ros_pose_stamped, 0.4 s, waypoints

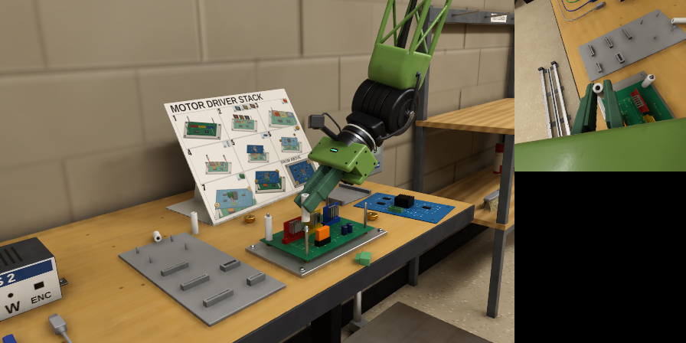R 868 205 908, 46 61 -64, 80 -60 0, 13. Base. Camera 649 840 1157, 41 -88 -26, -91 -41 -5
pose: {position: {x: 0.8684, y: 0.2049, z: 0.9081}, orientation: {x: -0.811, y: -0.404, z: -0.379, w: 0.188}}
gripper: {position: 0.0129}
base: {forward: 0.0000, left: 0.0000, turn_left: 0.000}

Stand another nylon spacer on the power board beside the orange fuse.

pose: {position: {x: 0.8676, y: 0.2049, z: 0.8981}, orientation: {x: -0.810, y: -0.404, z: -0.380, w: 0.189}}
gripper: {position: 0.0000}
base: {forward: 0.0000, left: -0.0001, turn_left: 0.000}
